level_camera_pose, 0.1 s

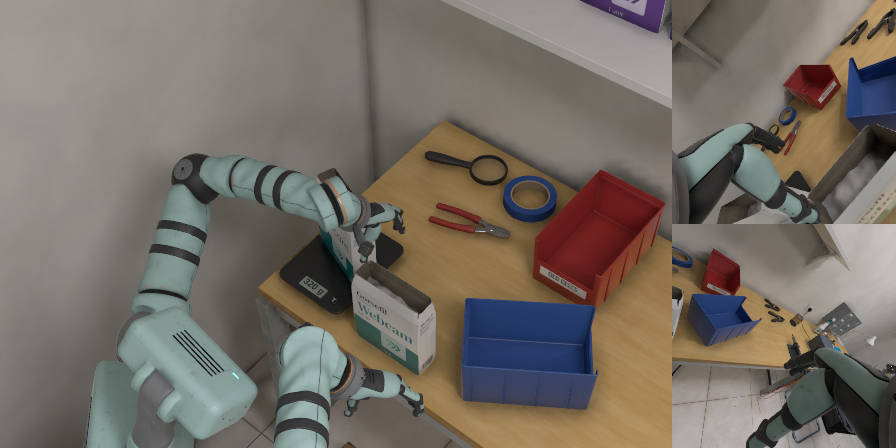R -24 1342 775, 0 100 0, 100 0 6, 81, tips 13 -10 103, 18 89 104, 3 89 105. L -16 1414 1151, 0 100 0, -72 0 -70, 79, tips 13 6 104, 17 -86 105, 4 -85 106. Camera 1674, -5 76 65, 100 7 0
R494836444500600500600500506081t500500500i500500500m500500500 L496854538500600500428500430079t500500500i500500500m500500500

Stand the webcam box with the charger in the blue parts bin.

L499859529500600500433500425079t500501500i501501500
